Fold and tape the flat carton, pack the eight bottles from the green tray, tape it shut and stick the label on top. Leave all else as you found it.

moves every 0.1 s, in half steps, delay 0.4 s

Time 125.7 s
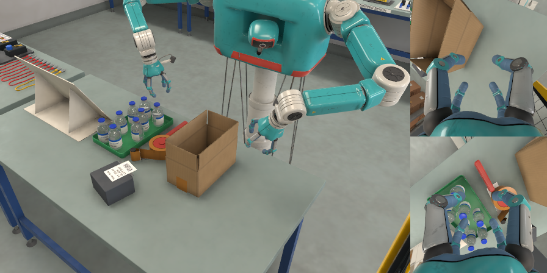C538 R454689571517598497465503406065t500461623i539500623m500540623r460500623e427614638 L545683477472589537586507550066t500540623i539500623m500461623r461500623e630628472

R499550510501490504500 L523478497465576519500
R500518502 L519480497468568516500
L514486498478544511500
L508492501491520505500
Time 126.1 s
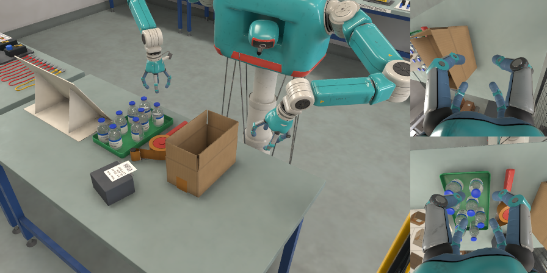C538 R451694584502600500508499400065t500461623i539500623m500540623r460500623e429609646 L550679477472592529596530498066t500540623i539500623m500461623r461500623e636625473

L504496501498508502500
hold
hold
hold
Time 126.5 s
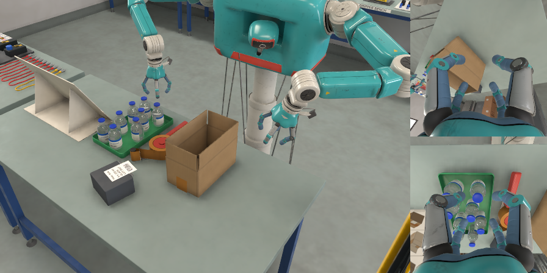C538 R450701585500600500513500401065t500461623i539500623m500540623r460500623e429613645 L555676475473594521577534446066t500540623i539500623m500461623r461500623e640621473

R494526499t500504500i496500500m500496500r504500500
R490554497t500505500i495500500m500495500r505500500 L500498502
R494562499t500505500i495500500m500495500r505500500
R498552500t500505500i495500500m500495500r505500500
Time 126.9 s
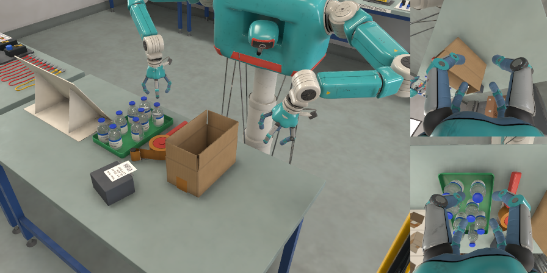C538 R450701585500600500513500401065t500461623i539500623m500540623r460500623e429613645 L555675475473594521576534445066t500540623i539500623m500461623r461500623e641621473

R502540502t500505500i495500500m500495500r505500500
R502528502t500505500i495500500m500495500r505500500
R500518502t500505500i495500500m500495500r505500500
R500510500t500505500i495500500m500495500r505500500
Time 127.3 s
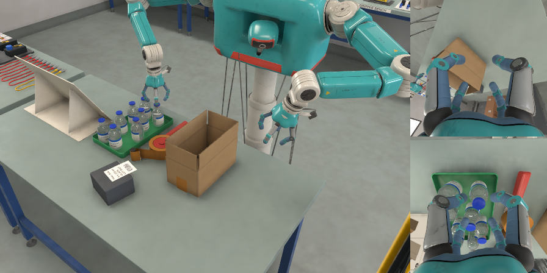C538 R449712584500600501513500401056t500466623i535500623m500535623r465500623e429619643 L555676475473594521576534445066t500540623i539500623m500461623r461500623e641621473

Rt500505500i495500500m500495500r505500500
Rt500505500i495500500m500495500r505500500
R502498502t500505500i495500500m500495500r505500500
Rt500505500i495500500m500495500r505500500
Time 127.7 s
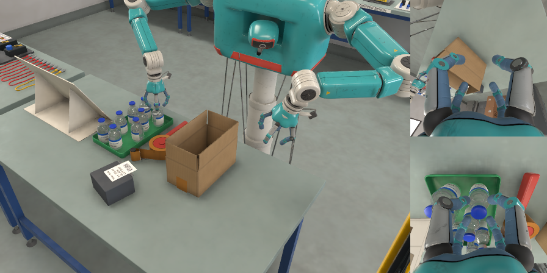C538 R449718584500600500512500401044t500472623i529500623m500529623r471500623e429624642 L555675475473594521576534445066t500540623i539500623m500461623r461500623e641621473

Rt500505500i495500500m500495500r505500500
Rt500505500i495500500m500495500r505500500
Rt500505500i495500500m500495500r505500500
Rt500501500i495500500m500495500r505500500
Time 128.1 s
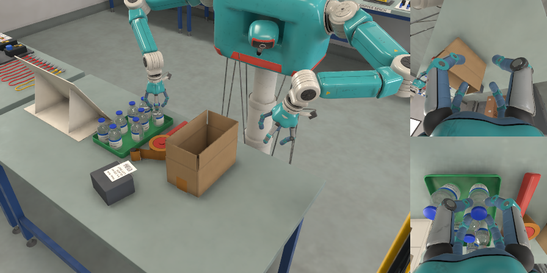C538 R449718584500600500512500401033t500478623i524500623m500524623r475500623e430625642 L555675475473594521576534445066t500540623i539500623m500461623r461500623e641621473

Rt500502499i498500499m500498499r502500499
Rt500515492i481500489m500480489r519500489
Rt500527482i466500474m500465474r535500474
Rt500533474i459500461m500458461r542500461
R502480500t500531475i460500463m500459462r541500463
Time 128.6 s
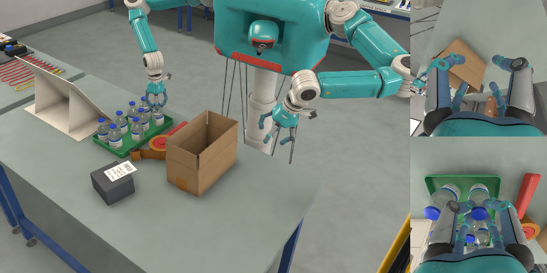C538 R449718584500600500512500401024t500483624i519500624m500520624r481500624e430625642 L555675475473594521576534445066t500540623i539500623m500461623r461500623e641621473

R502448500i460500464m500459463
R498412500r540500464
R500384500e496424518
R502370498
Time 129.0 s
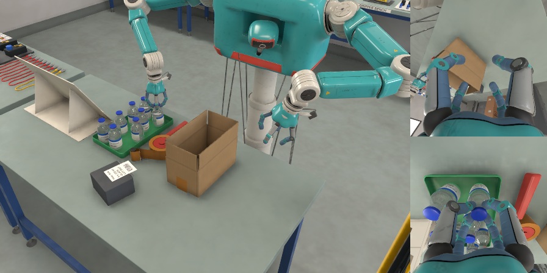C538 R449718584500600500512500401019t500485622i516500622m500518622r483500622e430625642 L555676475473594521576534445066t500540623i539500623m500461623r461500623e641621473

R507368495
R519384476500500498500
R540400449501498496500
R557418425503498494500
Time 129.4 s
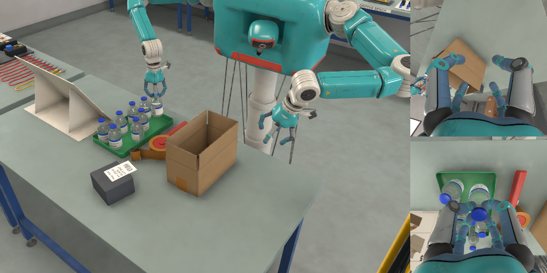C538 R449702584500600500513500401019t500485622i516500622m500518622r484500622e429614645 L555675475473594521576534445066t500540623i539500623m500461623r461500623e641621473

R569434415503500494500
R577450414503500494500e494512382
R588462409501500494500
R594474408501500494500
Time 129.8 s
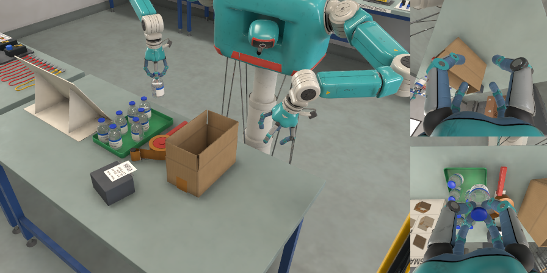C538 R452679581500600500513500401019t500485622i516500622m500518622r484500622e428603644 L555675476473594521576534445066t500540623i539500623m500461623r461500623e641621473

R595482410503500494500
R593486412503500494500
R591490412501500494500
R589494412501500494500
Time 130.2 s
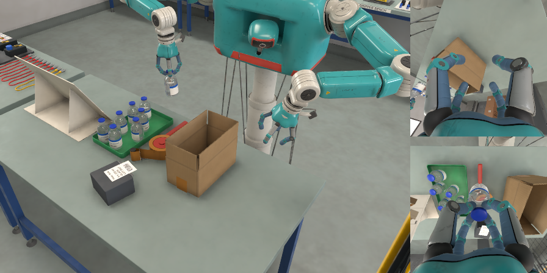C538 R470665559505600502513501401019t500485622i516500622m500518622r484500622e427606618 L555675475473594521576534445066t500540623i539500623m500461623r461500623e641620473

R587496411501500494500
R585498413501500494500e574504407
R578498418501500494500e574498420
R559498438
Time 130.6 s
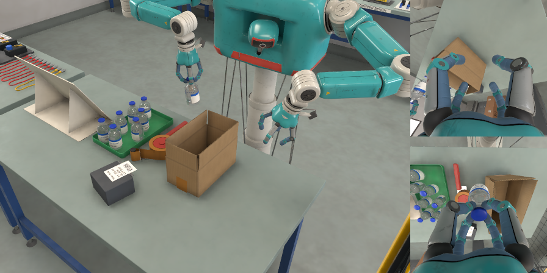C538 R488663542509600504514503401019t500485622i516500622m500518622r484500622e435610590 L555676475473594521576534445066t500540623i539500623m500461623r461500623e641621473

R535498469498500498500
R514496490498500498500
hold
hold
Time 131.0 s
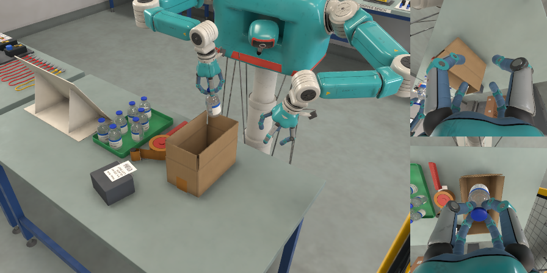C538 R508663520513599506514505401019t500485622i516500622m500518622r484500622e451611570 L555676475473594521576534445066t500540623i539500623m500461623r461500623e641621473

hold
hold
hold
hold
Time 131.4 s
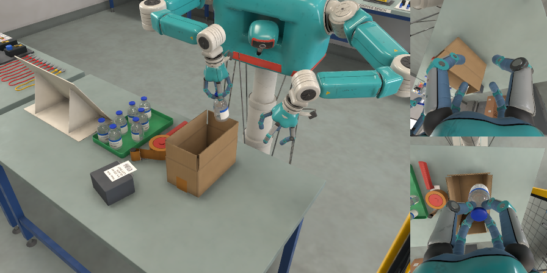C538 R513663516515599506514504401019t500485622i516500622m500518622r484500622e456611565 L555675475473594521576534445066t500540623i539500623m500461623r461500623e641621473

R500498502
hold
Rt500530476i461500465r540500463
hold
hold
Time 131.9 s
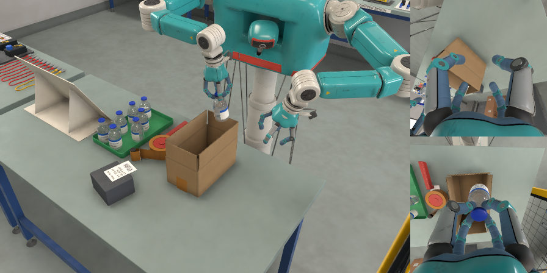C538 R513663516515599506514504401019t500485622i516500622m500518622r484500622e456611566 L555676475473594521576534445066t500540623i539500623m500461623r461500623e641621473

R496530501
R492566501
R498586502
R506592503
R508592503
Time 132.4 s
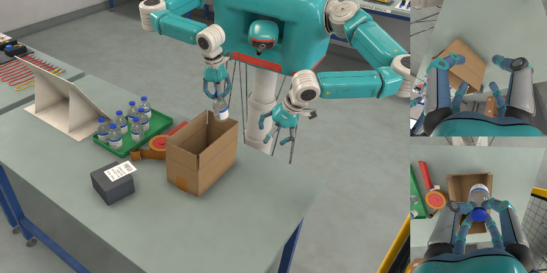C538 R513663516515599506514504401019t500485622i516500622m500518622r484500622e456612566 L555676475473594521576534445066t500540623i539500623m500461623r461500623e641621473

R508592503
R506586503
R504582503
R508572503e520534501
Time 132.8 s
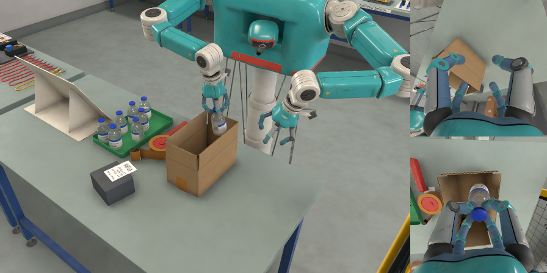C538 R512681515515599506514504401019t500485622i516500622m500518622r484500622e457622567 L555676475473594521576534445066t500540623i539500623m500461623r461500623e641621473

R512564504
R512556504
R511548506
R506536503
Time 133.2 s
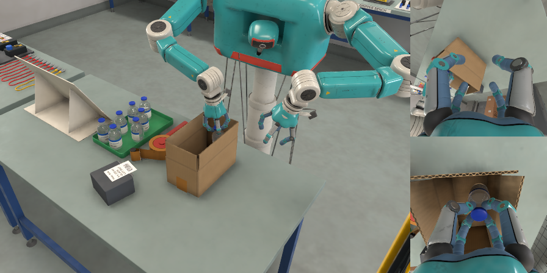C538 R513701515515599506514504401019t500485622i516500622m500518622r484500622e461633568 L555676475473594521576534445066t500540623i539500623m500461623r461500623e641621473

R502522502
R502510502
hold
hold
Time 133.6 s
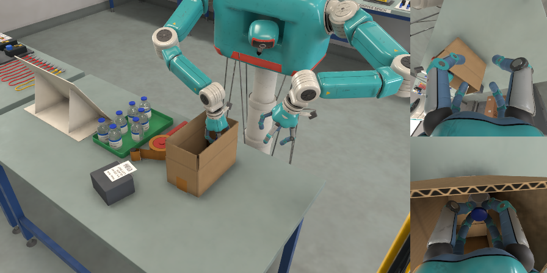C538 R515715516515599506514504401019t500485622i516500622m500518622r484500622e465640568 L555676475473594521576534445066t500540623i539500623m500461623r461500623e641621473

hold
Rt500517490i476500486m500475485r524500485
Rt500500501i499500500m500499500r501500500
R495506503t500499500i501500500m500501500r499500500
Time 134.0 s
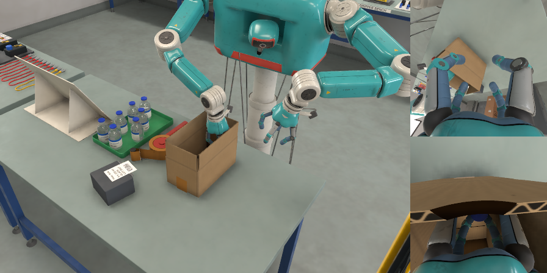C538 R516717516515599506514504401019t500485622i516500622m500518622r484500622e467641568 L555675476473594521576534445066t500540623i539500623m500461623r461500623e641621473

R496504501t500498500i502500500m500502500r498500500
Rt500497499i502500500m500503500r497500500
R498494502t500492500i507500500m500508500r492500500
R496470501t500482500i518500500m500516500r483500501
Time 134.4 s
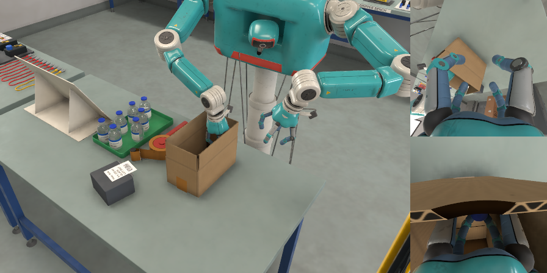C538 R516717516515599506514504401022t500483623i518500623m500519623r483500622e467641568 L555675476473594521576534445066t500540623i539500623m500461623r461500623e641621473

R494440499t500481500i524500499m500517500r482500501
R494406499t500487500i522500498
R494380501i508500499m500507500r492500500e467434493
R494368503i499500500e467426493
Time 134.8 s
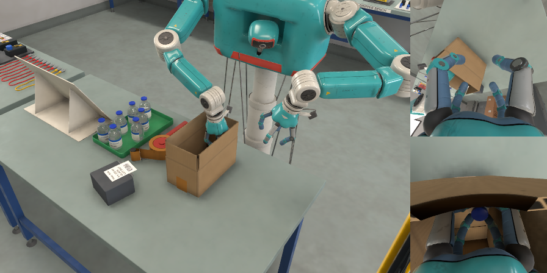C538 R515717516515599506514504401034t500477623i524500623m500524623r477500622e466641568 L555676475473594521576534445066t500540623i539500623m500461623r461500623e641621473

R489376509i495500501e470430498
R460410523500500502500e457450520
R430448539499500504500i498500501
R404480553499500506500
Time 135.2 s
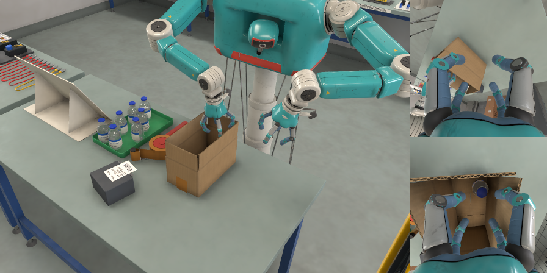C538 R514699516515599506514504401064t500461623i545500622m500538623r462500623e460631567 L555675475473594521576534445066t500540623i539500623m500461623r461500623e641621473

R386498561497500506500
R382508564497500506500
R382512564499500506500
R382514560499500508500e450484594
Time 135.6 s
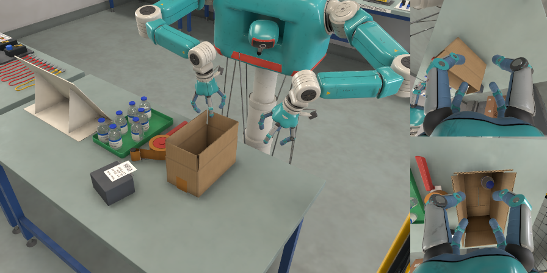C538 R502679522513599505514503401065t500461623i540500623m500540623r461500623e450620572 L555676475473594521576534445066t500540623i539500623m500461623r461500623e641621473

R381518558497500508500e461482589
R383522556497500506500
R385528557499500506500
R390540553499500506500
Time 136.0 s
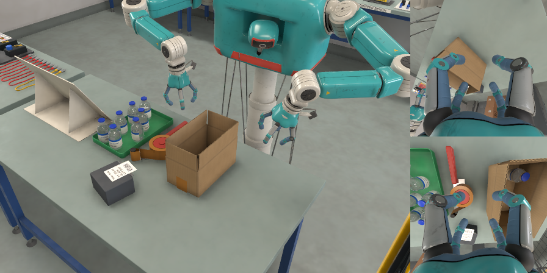C538 R476681535508600503513502401065t500461623i540500623m500540623r461500623e435618592 L555676475473594521576534445066t500540623i539500623m500461623r461500623e641621473

R402550549497500506500
R411560544497500506500
R424560538
R452542526499500504500
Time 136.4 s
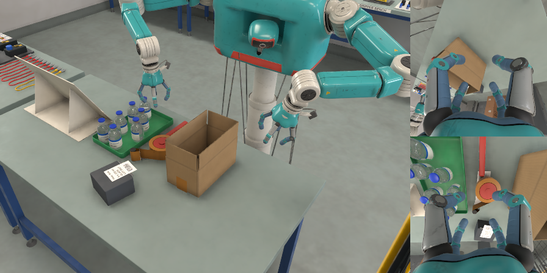C538 R450687547504600501513501401065t500461623i540500623m500540623r461500623e428615612 L555675475473594521576534445066t500540623i539500623m500461623r461500623e641621473

R480518511
R495502503
hold
hold
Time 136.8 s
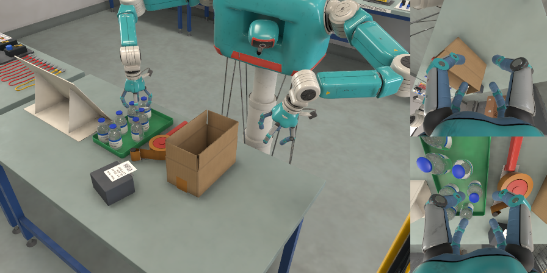C538 R432700556501600500513500401065t500461623i540500623m500540623r460500623e427618622 L555676475473594521576534445066t500540623i539500623m500461623r461500623e641621473

hold
hold
R502498498
hold
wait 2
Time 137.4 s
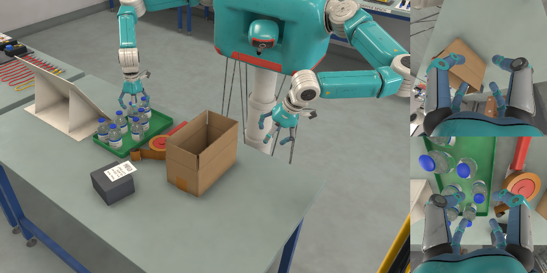C538 R431702557500600500514500401065t500461623i540500623m500540623r460500623e427619623 L555676475473594521576534445066t500540623i539500623m500461623r461500623e641621473

R499526496t500504500i495500500m500495500r505500500
R497554492e507530479
R497562495t500505500i495500500r505500500e509534479
R498552498t500504500i495500500m500495500r505500500e508530485
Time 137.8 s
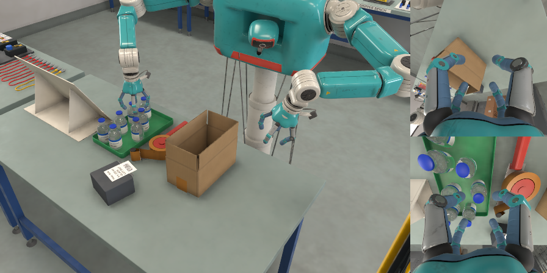C538 R431702556500600500514500401065t500461623i540500623m500540623r460500623e427619623 L555676475473594521576534445066t500540623i539500623m500461623r461500623e641621473

R502540502t500504500i495500500r505500500e507526491
R502528502t500504500i495500500m500496500r505500500e505518493
R500516502t500504500i495500500m500496500r505500500
R500508500t500504500i495500500m500496500r505500500
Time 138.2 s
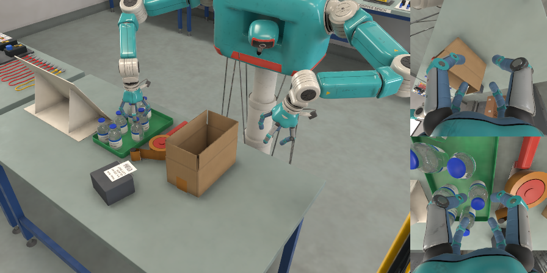C538 R430713555500600500514500401056t500465623i535500623m500535623r465500623e429624620 L555675475473594521576534445066t500540623i539500623m500461623r461500623e641621473

Rt500504500i495500500m500496500r505500500
R502500502t500504500i495500500m500496500r505500500
Rt500504500i495500500m500496500r505500500
Rt500504500i495500500m500496500r505500500
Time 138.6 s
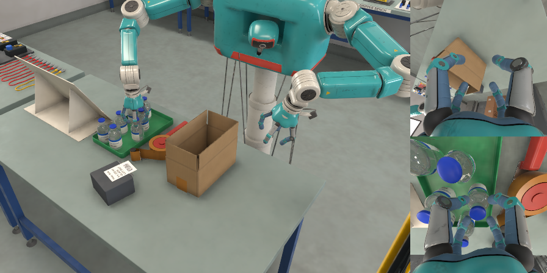C538 R430719555500600500513500401046t500470623i529500623m500530623r471500623e430628618 L555676475473594521576534445066t500540623i539500623m500461623r461500623e641621473

R502498500t500504500i495500500m500496500r505500500
Rt500504500i495500500m500496500r505500500
Rt500504500i495500500m500496500r505500500
Rt500504500i494500500m500496500r505500500
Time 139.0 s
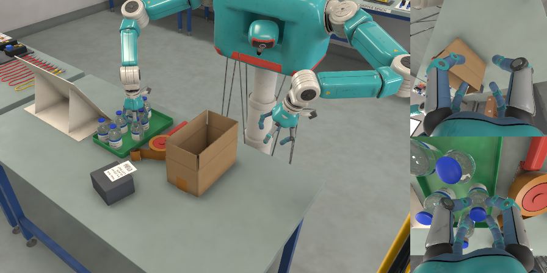C538 R430719555500600500513500401037t500475623i524500623m500526623r477500623e430629618 L555675475473594521576534445066t500540623i539500623m500461623r461500623e641621473

Rt500499500i494500500m500496500r500500499
Ri499500499m500496500r500500499
R500492500m500496500
R500464502m500496500
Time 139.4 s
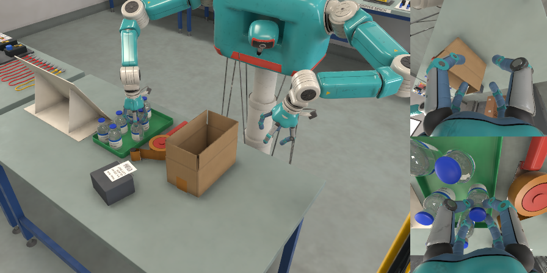C538 R430719555500600500514500401028t500480623i519500624m500521623r481500624e430629618 L555676475473594521576534445066t500540623i539500623m500461623r461500623e641621473

R500426502m500495500
R500390500m500495500
R502372500t500507498i490500496m500491496r510500496
R508366497t500520490i472500483m500475483r527500484
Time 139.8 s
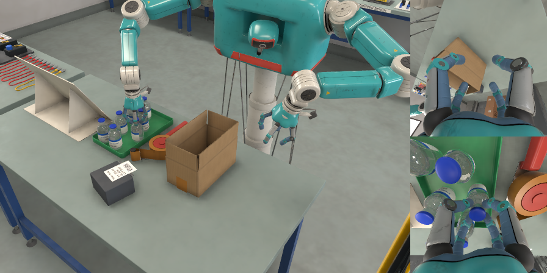C538 R430718555500600500514500401026t500478623i518500624m500517623r480500623e430629618 L555676475473594521576534445066t500540623i539500623m500461623r461500623e641621473

R521372493502500498500t500504501i497500501m500496501r503500501e495436507
R549386479504500499500t500499503i503500504m500503504r496500504e498448484
R576406464504500499500t500497504i502500504m500502504r496500504e502464456
R597428457506500499500t500502501i498500501m500497501r501500502e507480436 Le500502498
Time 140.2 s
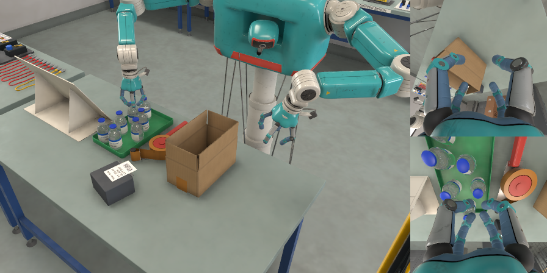C538 R430694555499600500513500401013t500482622i513500621m500509621r486500621e427617622 L555675475473594521576534445066t500540623i539500623m500461623r461500623e641621473

R608440451506500499500t500504500i496500500r503500501e513488419
R618460448508500499500t500505500i495500500m500495500r504500500e522500404
R623472445508502499500t500505500i495500500r505500500e531502393
R625484443508502499500t500505500i494500499r506500499e542504391
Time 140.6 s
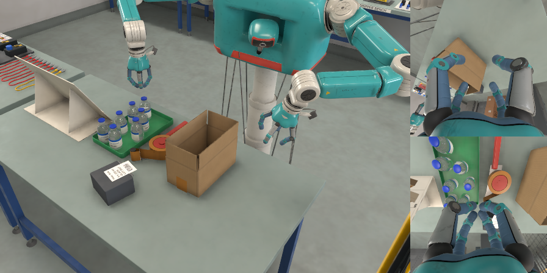C538 R443671549500600502514502401008t500486623i511500623m500508623r488500622e427606619 L555676476473594521576534445066t500540623i539500623m500461623r461500623e641620473

R623490445506500499500t500505500r506500500e554504390
R621496446506500499500t500505498i492500496m500493496r507500497
R618500448506500497500i490500495m500491495r509500495
R614502449506500499500t500505497i489500495r509500495
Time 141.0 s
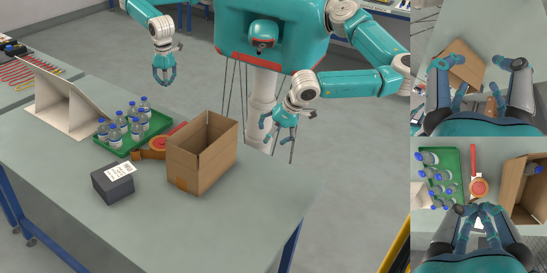C538 R469664537501600508513508401001t500492623i509500625m500506625r490500624e431605599 L555676475473594521576534445066t500540623i539500623m500461623r461500623e641620473

R601502456504500499500
R566500473502500498500r508500496
R532500488i491500495
Rm500492496
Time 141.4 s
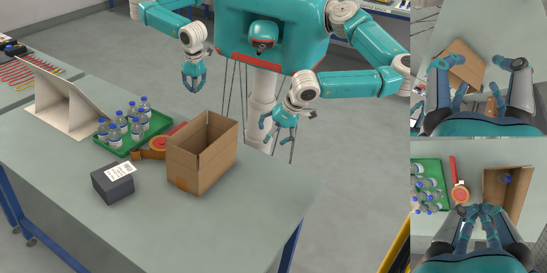C538 R492663526502599513513513402000t500493624i508500625m500506624r492500624e445606576 L555676475473594521576534445066t500540623i539500623m500461623r461500623e641620473

Rt500504498
Rr507500496
hold
Rm500493496
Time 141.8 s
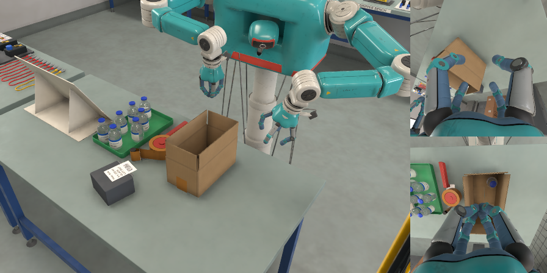C538 R507664520502599516513516402000t500493623i508500625m500506624r492500624e456608565 L555676475473594521576534445066t500540623i539500623m500461623r461500623e641620473

hold
Ri492500495
hold
R499498504m500493496
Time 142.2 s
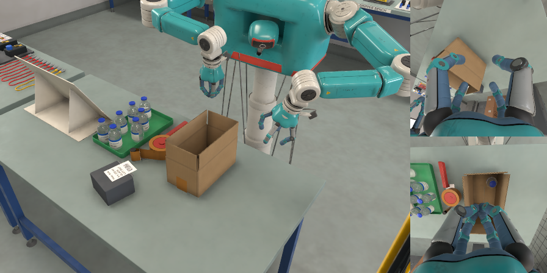C538 R507664520502599516513515402000t500493624i508500625m500506625r492500624e456608565 L555676475473594521576534445066t500540623i539500623m500461623r461500623e641620473

Ri492500496
hold
hold
R456512522498500500500t500500498i496500497m500497497r503500497
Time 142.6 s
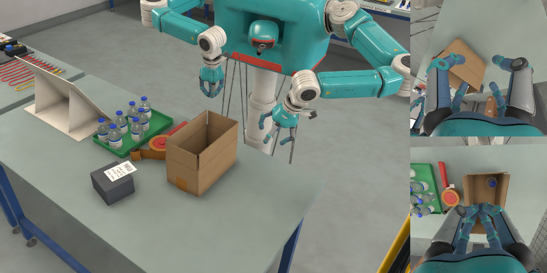C538 R507664520502599516513515402000t500493623i508500624m500506624r492500624e456608565 L555676475473594521576534445066t500540623i539500623m500461623r461500623e641620473

R409526544496500501500t500487501i511500500m500513500r488500500e428504567
R387532555494500501500t500475501i528500500m500530500r473500500
R390532553494500501500t500473500i532500499m500534500r469500500
R392532551494500501500t500479499
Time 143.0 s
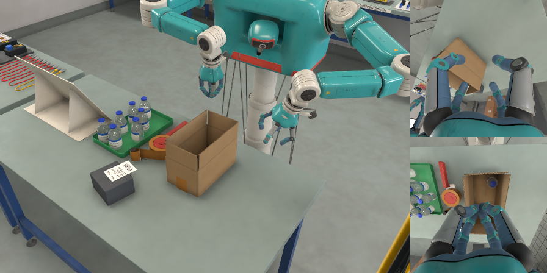C538 R506664520502599515513515402000t500493623i508500624m500506624r492500624e456608565 L555676475473594521576534445066t500540623i539500623m500461623r461500623e641620473

R394532552494500501500i513500499m500513499r488500499
R394534552494500501500
R396536550494500501500i501500500
R400542549494500501500e472500583
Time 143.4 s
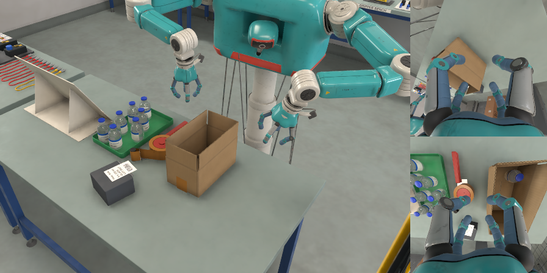C538 R482672531502599511513510401051t500468624i533500624m500532624r467500624e441610582 L555675475473594521576534445066t500540623i539500623m500461623r461500623e641620473

R404548547494500501500e482506570
R409558544496500501500e487514565
R413564542494500501500i499500500m500499500r501500500
R420566539
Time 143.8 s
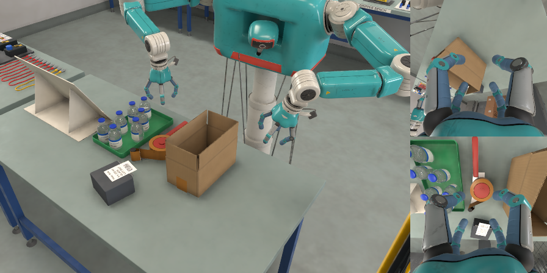C538 R458681542501600506513506401067t500461623i541500623m500541623r460500623e431612602 L555675475473594521576534445066t500540623i539500623m500461623r461500623e641620473

R430558535496500501500
R455538522
R478516511
R495502503
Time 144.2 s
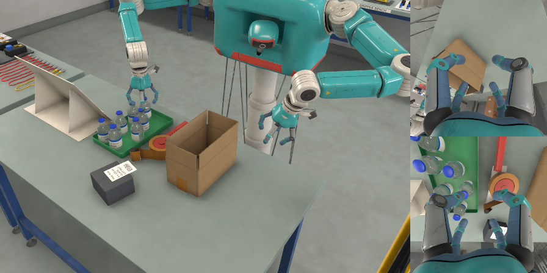C538 R438694551501600502513502401067t500460623i540500623m500541623r460500623e427615616 L555676475473594521576534445066t500540623i539500623m500461623r461500623e641620473

hold
hold
hold
hold
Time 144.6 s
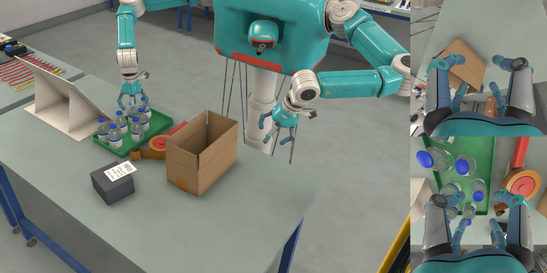C538 R430702555500600500513500401066t500460623i540500623m500540623r460500623e427618621 L555675475473594521576534445066t500540623i539500623m500461623r461500623e641620473

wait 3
R502526500t500505500i495500500m500495500r505500500
R500554500
R500562502t500505500i495500500m500495500r505500500
R500554502t500505500i495500500m500494500r505500500
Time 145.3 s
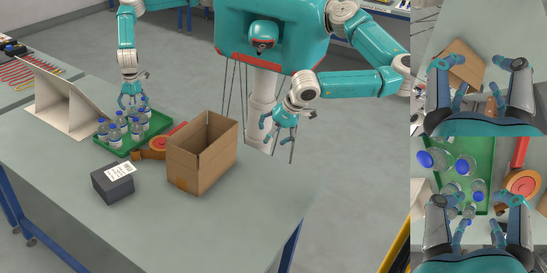C538 R430701555500600500513500401066t500460623i540500623m500540623r460500623e427618621 L555676475473594521576534445066t500540623i539500623m500461623r461500623e641620473

R502540502t500505500i495500500m500494500r505500500
R502528502t500505500i495500500m500494500r505500500
R502518502t500505500i495500500m500494500r505500500
R500510502t500505500i495500500m500494500r505500500
